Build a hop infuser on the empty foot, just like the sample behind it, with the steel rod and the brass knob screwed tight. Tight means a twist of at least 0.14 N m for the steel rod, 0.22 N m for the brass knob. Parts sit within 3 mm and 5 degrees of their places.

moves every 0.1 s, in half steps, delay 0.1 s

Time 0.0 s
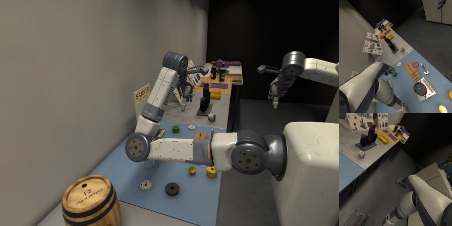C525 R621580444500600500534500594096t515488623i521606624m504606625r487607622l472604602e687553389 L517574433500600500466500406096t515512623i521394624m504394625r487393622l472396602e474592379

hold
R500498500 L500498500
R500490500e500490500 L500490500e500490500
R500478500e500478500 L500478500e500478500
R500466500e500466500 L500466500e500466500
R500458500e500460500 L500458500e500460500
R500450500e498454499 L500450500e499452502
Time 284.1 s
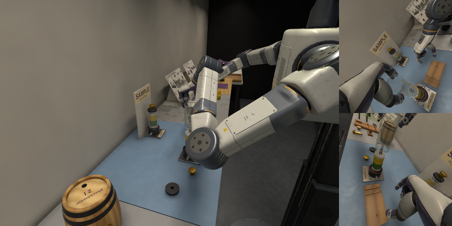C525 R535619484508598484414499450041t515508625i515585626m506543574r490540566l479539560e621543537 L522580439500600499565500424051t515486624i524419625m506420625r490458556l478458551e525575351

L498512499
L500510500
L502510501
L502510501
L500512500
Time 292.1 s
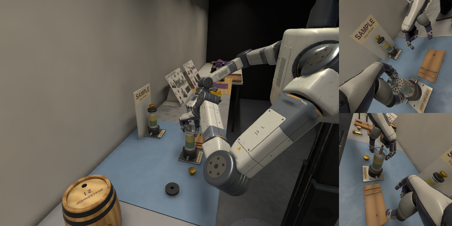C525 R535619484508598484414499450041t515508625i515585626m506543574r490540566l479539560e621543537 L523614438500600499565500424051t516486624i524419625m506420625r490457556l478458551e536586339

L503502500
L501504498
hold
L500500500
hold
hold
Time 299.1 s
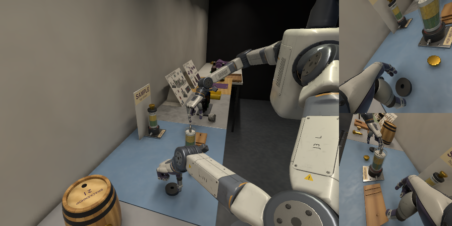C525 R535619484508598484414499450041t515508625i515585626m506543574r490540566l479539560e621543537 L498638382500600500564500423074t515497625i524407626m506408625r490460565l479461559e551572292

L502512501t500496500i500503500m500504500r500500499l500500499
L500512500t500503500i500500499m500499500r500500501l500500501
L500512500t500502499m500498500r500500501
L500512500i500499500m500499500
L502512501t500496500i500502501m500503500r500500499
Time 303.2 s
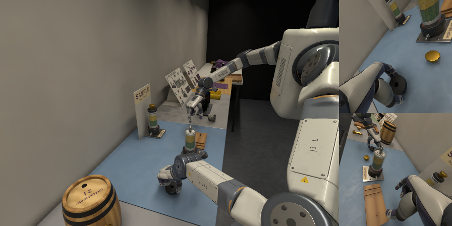C525 R535619484508598484414499450041t515508625i515585626m506543574r490540566l479539560e621543537 L498644383500600500564500423052t515487624i524419625m506419625r490458557l478459552e551574294

L503444508e487478491
L505438515
L509434521
L513434524
L515434531
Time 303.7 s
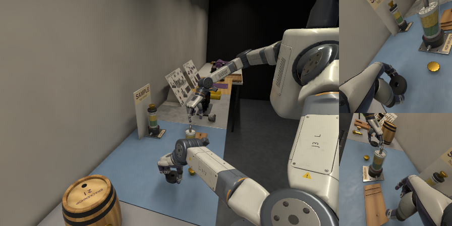C525 R535619484508598484414499450041t515508625i515585626m506543574r490540566l479539560e621543537 L500629386500600500564500423052t515487624i524419625m506419625r489458556l478458551e548570293

L514436539
L515440544
L516444546
L521448547
L522452545
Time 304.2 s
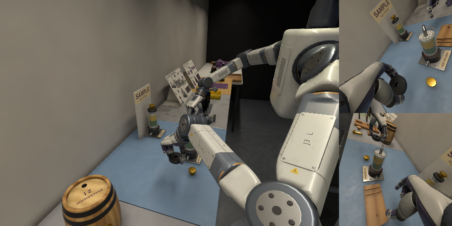C525 R535619484508598484414499450041t515508625i515585626m506543574r490540566l479539560e621543537 L504613397500600500564500423052t515487624i524419625m506420625r489458556l478458551e543572300

L522452545
L525450548
L524454552
L526458556
L526462559
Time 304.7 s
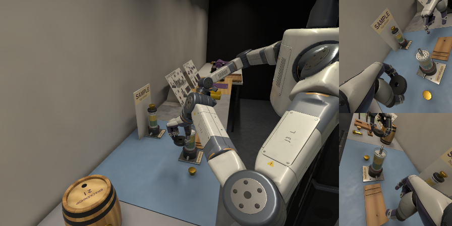C525 R535619484508598484414499450041t515508625i515585626m506543574r490540566l479539560e621543537 L510601409500600500564500423052t515487624i524419625m506420625r489458556l478458551e535576313

L528466560
L528474563
L526482565
L526492565
L526502562e492508564
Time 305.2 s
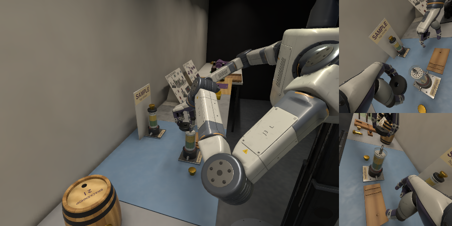C525 R535619484508598484414499450041t515508625i515585626m506543574r490540566l479539560e621543537 L517594425500600500564500423052t515487624i524419625m506420625r489458556l478458551e530579332

L523508554
L519508542
L516508534
L512506526
L505504515502498501500
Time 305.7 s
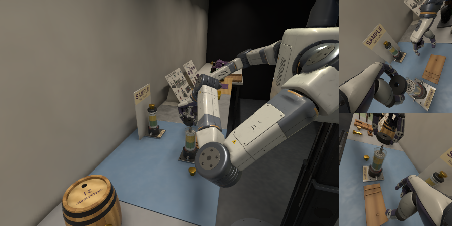C525 R535619484508598484414499450041t515508625i515585626m506543574r490540566l479539560e621543537 L522596437500600500564500423052t515487624i524419625m506420625r489458556l478458551e530581343

hold
hold
hold
hold
hold
hold
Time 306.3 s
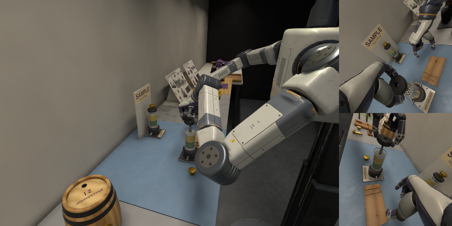C525 R535619484508598484414499450041t515508625i515585626m506543574r490540566l479539560e621543537 L522596439500600500565500424052t515487624i524419625m506420625r489458556l478458551e530581343

L502502501
L502504501
L503504500
L503504500
L503506500
L503508500
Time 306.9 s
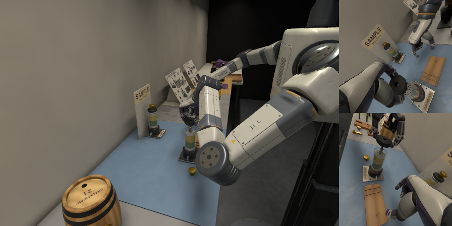C525 R535619484508598484414499450041t515508625i515585626m506543574r490540566l479539560e621543537 L523598439500600500565500424052t515487624i524419625m506420625r489458556l478458551e531582343

L501508498
L500508500
L500508500
L502508501
L503508500
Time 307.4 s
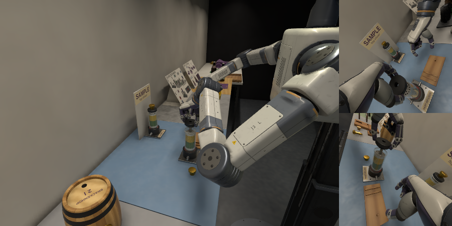C525 R535619484508598484414499450041t515508625i515585626m506543574r490540566l479539560e621543537 L523600439500600500565500424052t515487624i524419625m506420625r489458556l478458551e532583343

L500508500
L500508500
L500508500
L500506500
hold
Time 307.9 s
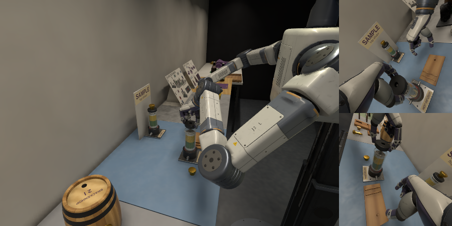C525 R535619484508598484414499450041t515508625i515585626m506543574r490540566l479539560e621543537 L523602439500600500565500424052t515487624i524419625m506420625r489458556l478458551e532583342

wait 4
L500500500
L500504500
L500506500
L500506500
L500508500
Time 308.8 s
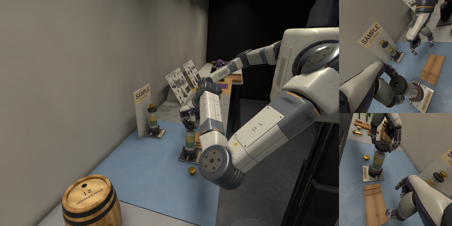C525 R535619484508598484414499450041t515508625i515585626m506543574r490540566l479539560e621543537 L523603439500600500565500424052t515487624i524419625m506420625r489458556l478458551e533584342

L498508499
L498508499
L500508500
L500506500
L500506500
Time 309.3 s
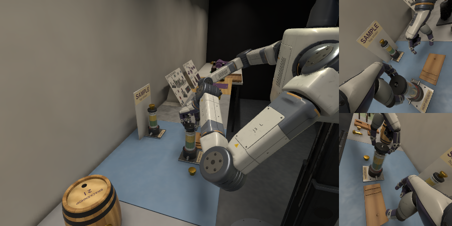C525 R535619484508598484414499450041t515508625i515585626m506543574r490540566l479539560e621543537 L523605439500600500565500424052t515487624i524420625m506420625r489458556l478458551e534584341

L500506500
hold
L499502502
L499502502
L502504501
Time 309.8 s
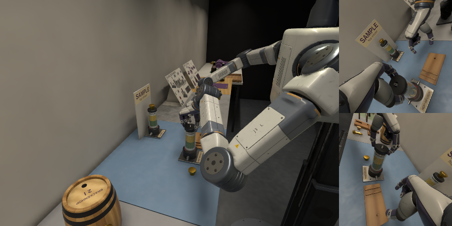C525 R535619484508598484414499450041t515508625i515585626m506543574r490540566l479539560e621543537 L523606439500600500565500424052t515487624i524420625m506420625r489458556l478458551e534585341

hold
L502504501
L502504501
L502504501
L500504500
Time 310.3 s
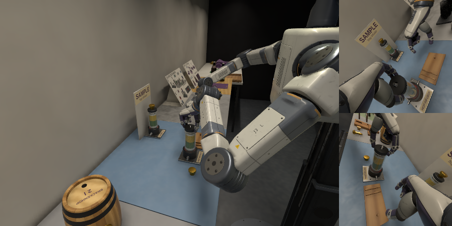C525 R535619484508598484414499450041t515508625i515585626m506543574r490540566l479539560e621543537 L523607439500600500565500424052t515487624i524420625m506420625r489458556l478458551e534585341

L500504500
L500504500
L500504500
L500500500
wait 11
Lt501487499i499507500m500506499
Lt500495500i500503500m500503500
Lt500501500i500499500m500499500
Lt500503500i500497500m500497500
Lt500504500i500495500m500495500
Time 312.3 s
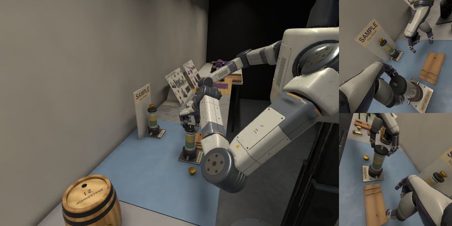C525 R535619484508598484414499450041t515508625i515585626m506543574r490540566l479539560e621543537 L523607439500600500565500424056t515489625i524418625m506418625r489458556l478458551e534585341

Lt500510500i500491500m500490500r500501502l500501502
Lt500508500i500493500m500493500r500502506l501503503
Lt500505500l501502505
Ll500501503
Lt501500500r500500502l500500502
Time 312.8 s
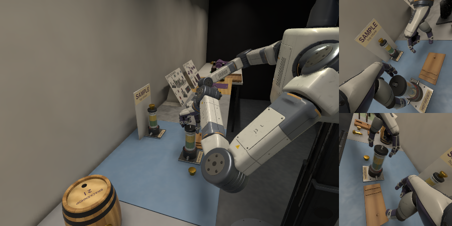C525 R535619484508598484414499450041t515508625i515585626m506543574r490540566l479539560e621543537 L523607439500600500565500424073t514498625i524410625m506410625r490460562l478461556e534585341

Lr500500502l500500502
L500484500t500499500
L501466498r500500502l501500502
L502456501r500500502
L502456501l500500502
L500468503l500500501
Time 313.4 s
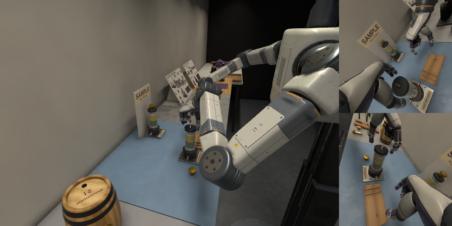C525 R535619484508598484414499450041t515508625i515585626m506543574r490540566l479539560e621543537 L523601439500600500565501424072t515497625i524410625m506410625r490460565l479461559e532583343

hold
hold
hold
L497496485
L495494472
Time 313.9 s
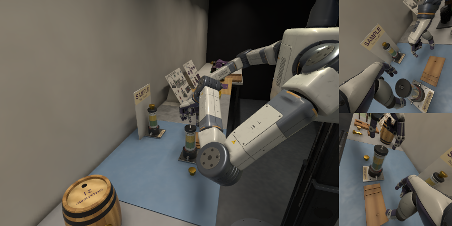C525 R535619484508598484414499450041t515508625i515585626m506543574r490540566l479539560e621543537 L523598439500600500565500424072t515497625i524410625m506410625r490460566l479461560e531582343

L494494458
L493498449t500501500
L494504439500496500500t500496500i500502500m500502500
L495512435498490499500i500504500m500503500
L496524434498486499500i500502500m500502500
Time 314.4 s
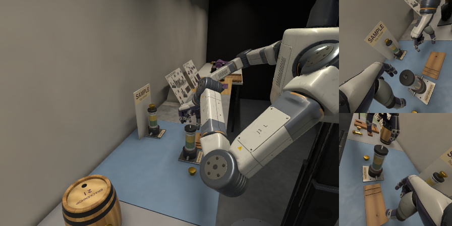C525 R535619484508598484414499450041t515508625i515585626m506543574r490540566l479539560e621543537 L522598426500600500566501425070t515495625i524411625m506411625r490460566l479461560e534582329

L496536434498486499500t500497500i500504500m500504500
L499544439500486500500t500497500i500502500m500502500
L500548448500486500500i500503500m500504500
L503550466500490500500t500497500m500502500e526500457
L501550480500492500500t500498500i500502500m500502500
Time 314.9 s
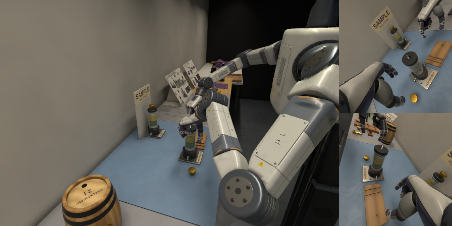C525 R535619484508598484414499450041t515508625i515585626m506543574r490540566l479539560e621543537 L521607411500600500575500434061t515491625i524415625m506415625r490460566l479461560e542582314

L502552486t500496500i500502500m500502500
L502556488t500501500i500500499m500501500
L502562491t500496500i500503500m500503500
L501566493t500501500i500501500m500501500
L501568493t500495500i500503501m500502500
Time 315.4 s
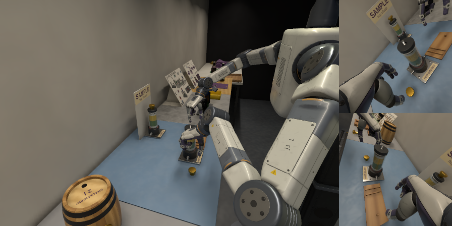C525 R535619484508598484414499450041t515508625i515585626m506543574r490540566l479539560e621543537 L522622408500600500577500436055t515488625i524418625m506418625r490460566l479461560e548584309

L500566494t500499500i500501500
L500556497t500501500
L501540498500500500500t500502500
L501522498i500499500
hold
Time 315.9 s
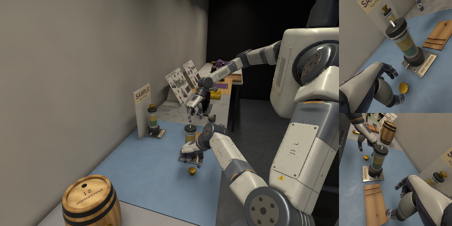C525 R535619484508598484414499450041t515508625i515585626m506543574r490540566l479539560e621543537 L522636407501600500577499436053t515487625i524419625m506419625r490460566l479461560e552587308

hold
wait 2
L500502500t500499500i500501500
L500508500
L498512499
L498512499t500497500i500501500m500502500
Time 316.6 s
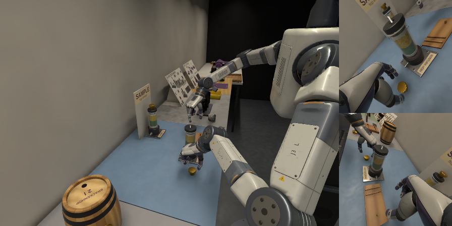C525 R535619484508598484414499450041t515508625i515585626m506543574r490540566l479539560e621543537 L522638407500600500577500436053t515487625i524419625m506419625r490460566l479461560e553587308

L500510500t500492499i500504500m500504499r500500499l500500499
L503512500t500497500i500502500m500502500r501500500l501500500
L501512498t500501500l500500501
L500512500t500502500i500501500m500501500r500500501l500500501
L499510502
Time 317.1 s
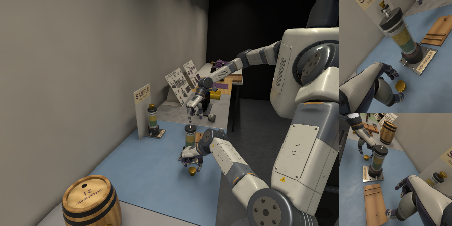C525 R535619484508598484414499450041t515508625i515585626m506543574r490540566l479539560e621543537 L522641407500600500577500436047t515484624i524422625m506422625r490460566l479461560e554588308

L499510502
L500510500
L500512500t500499500
L500512500t500494500i500503500m500502500r500500499l500500499
L500512500t500499500i500501500m501500500r501500500e499500502
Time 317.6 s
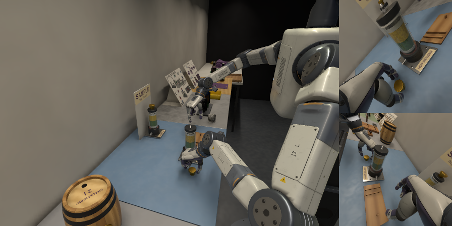C525 R535619484508598484414499450041t515508625i515585626m506543574r490540566l479539560e621543537 L522643407500600500577500436044t515482624i524423625m506423625r490460566l479461560e554588309

L500512500m501500500r500500501
Lr500500501
hold
Lm499500500
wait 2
L499502502t500499500
Lt500495500i500503500m500502500r500500499
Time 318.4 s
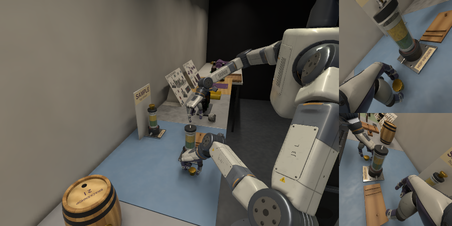C525 R535619484508598484414499450041t515508625i515585626m506543574r490540566l479539560e621543537 L522645407500600500577500436044t515482624i524424625m506423625r490460567l479461559e554588309

L499504502t500498500i500502500
Lt500495500i500503500m500502500
Lt501491498i500505499m500504499r500500497l501499498
L500502500t501487498i499507499m500506499
Lt501487498i499507499m500507499r500500497l501500497
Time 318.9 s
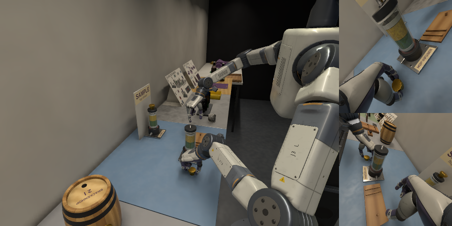C525 R535619484508598484414499450041t515508625i515585626m506543574r490540566l479539560e621543537 L522646407500600500577500436032t515475624i524428625m506427624r490460564l479461558e554589309

Lt501490498i499507499r500500497l500500498
Lt501489498i500508499m500505499l500500498
Lt501493498i500506499m500503499r500500497l500500498
Lr500500497l500499498
Lt501492498l500499498
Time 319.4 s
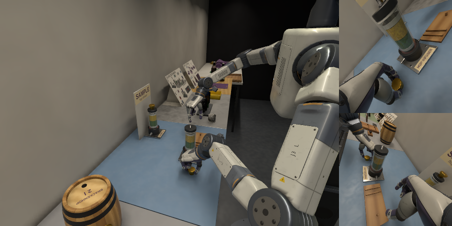C525 R535619484508598484414499450041t515508625i515585626m506543574r490540566l479539560e621543537 L521646407500600500577500436030t515474624i524430625m506430624r490460559l479460554e554589309

Li499505499r500499497l500499498
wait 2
Lr499499499l500499499
L500498500
L502488501
L502476501r500498499
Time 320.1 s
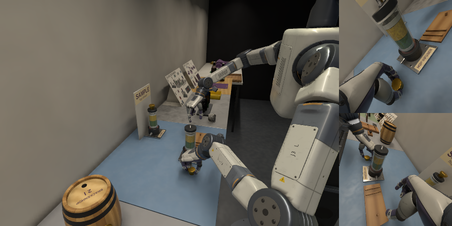C525 R535619484508598484414499450041t515508625i515585626m506543574r490540566l479539560e621543537 L522645407500600500577499436030t515474624i524430625m506430624r490458556l478458551e554589309

L502462501
L502452501
L502442504t501491498
L502436507t501489498i499506499m500504499
L502432507499500502500t501488497i499507498m500505499e478488507
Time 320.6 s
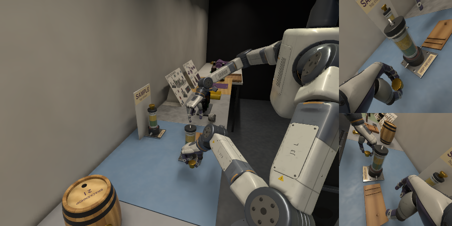C525 R535619484508598484414499450041t515508625i515585626m506543574r490540566l479539560e621543537 L522632408500600500577500436029t515474624i524430625m506430624r490457556l478458551e551587309

L502430507
L502432507t501488497i499508498
L499432510m500505499
L498434512
L497436513
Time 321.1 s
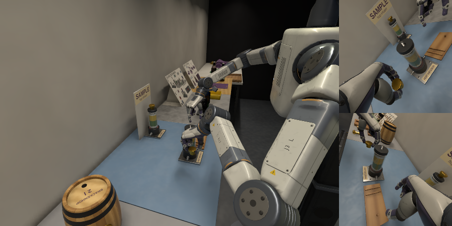C525 R535619484508598484414499450041t515508625i515585626m506543574r490540566l479539560e621543537 L522615410499600500577500436029t515474624i524430625m506430625r490457556l478458551e545584313

L497438516e467492530
L499440523500498500500
L500442534
L501444545
L501452554
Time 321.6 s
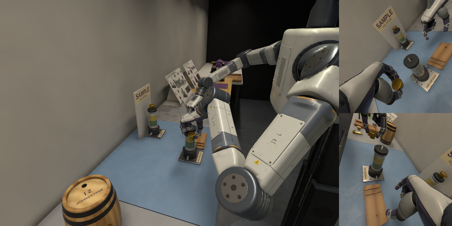C525 R535619484508598484414499450041t515508625i515585626m506543574r490540566l479539560e621543537 L522600417499600500577500437029t515474624i524430625m506430625r490457556l478458551e537584324

L503460558
L505476556
L506488558
L506502555
L504506551
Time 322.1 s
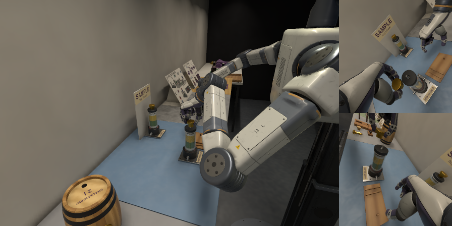C525 R535619484508598484414499450041t515508625i515585626m506543574r490540566l479539560e621543537 L523594432500600499577500437029t515474624i524430625m506430625r490457556l478458551e533584342

L502508541e497498534
L501508530
L500506516
hold
hold
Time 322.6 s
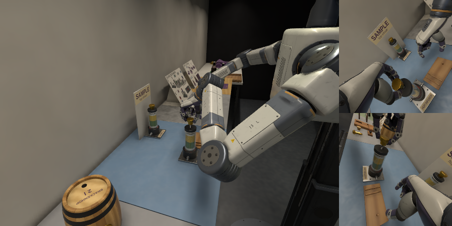C525 R535619484508598484414499450041t515508625i515585626m506543574r490540566l479539560e621543537 L523596438500600499577500437029t515474624i524430625m506430625r490457556l478458551e533584348

hold
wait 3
L500500500m500506498
L500502503
L500504503
L502504501
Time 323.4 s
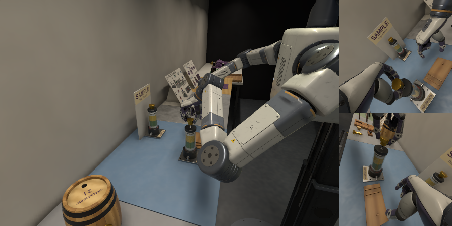C525 R535619484508598484414499450041t515508625i515585626m506543574r490540566l479539560e621543537 L523597439499600500577500437029t515474624i524430625m506431625r490457556l478458551e533584348

L500504500
hold
L498502499
L501502498
L501502498
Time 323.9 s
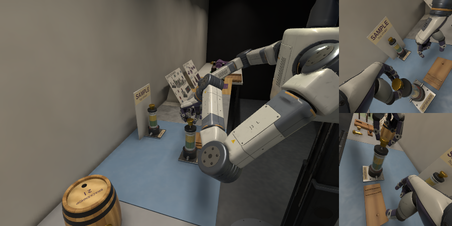C525 R535619484508598484414499450041t515508625i515585626m506543574r490540566l479539560e621543537 L523597439499600500577500437029t515474624i524430625m506431625r490457556l478458551e533584348

L501502498
L500502500
L502504501
hold
hold
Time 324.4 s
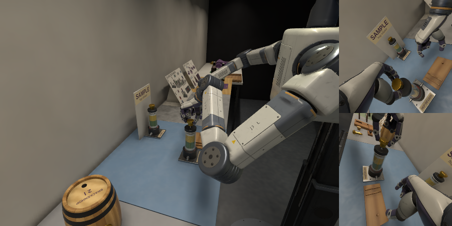C525 R535619484508598484414499450041t515508625i515585626m506543574r490540566l479539560e621543537 L523598439499600500577500437029t515474624i524430625m506431625r490457556l478458551e533585348

L500502500
L500504500
L500506500
L500504500
L500504500
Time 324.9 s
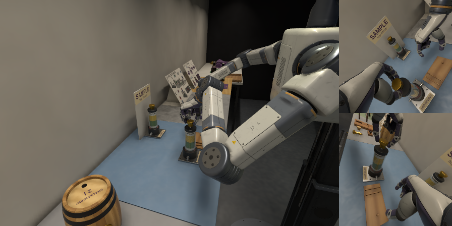C525 R535619484508598484414499450041t515508625i515585626m506543574r490540566l479539560e621543537 L523599439499600500577500437029t515474624i524430625m506431625r490457556l478458551e534585347

hold
L500504500
hold
L502504501
L500500500
